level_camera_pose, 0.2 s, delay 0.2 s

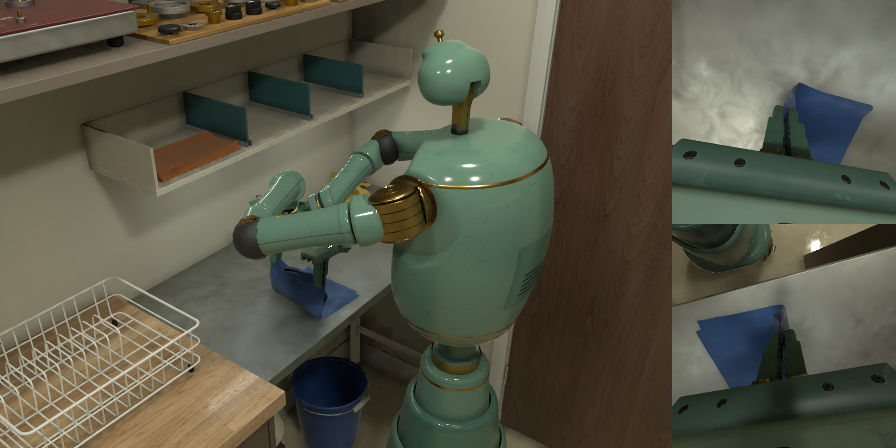R -50 948 1436, -8 99 -11, -61 -13 -78, 5. L -169 929 1527, -19 98 -2, 61 14 78, 4. Base. Camera 1919, 0 48 88, 100 1 0
R487737609492599489439487422005 L458732632481598498561514578004 B500500500

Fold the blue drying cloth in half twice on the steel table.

R490733612492599490439487422004 L460728635481598498561513578001
